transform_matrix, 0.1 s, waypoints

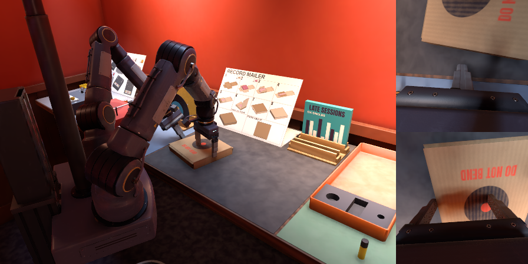R 452 93 40, -1 7 -100, -17 98 7, 104. L 420 286 21, 39 -30 -87, -91 -29 -31, 0. Base. Camera 27 -864 623, 34 83 -43, 91 -41 -6
right matrix: -0.985 -0.170 -0.006 0.452 -0.170 0.983 0.067 0.093 -0.005 0.068 -0.998 0.040; gripper: 0.104
left matrix: 0.153 -0.906 0.394 0.420 -0.909 -0.285 -0.303 0.286 0.387 -0.312 -0.868 0.021; gripper: 0.000
base: 0.000 0.000 0.000

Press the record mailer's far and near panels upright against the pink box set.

right matrix: -0.986 -0.168 -0.003 0.452 -0.168 0.984 0.050 0.093 -0.005 0.049 -0.999 0.045
left matrix: 0.154 -0.907 0.391 0.420 -0.911 -0.284 -0.299 0.286 0.382 -0.310 -0.870 0.041
base: 0.001 0.000 0.000
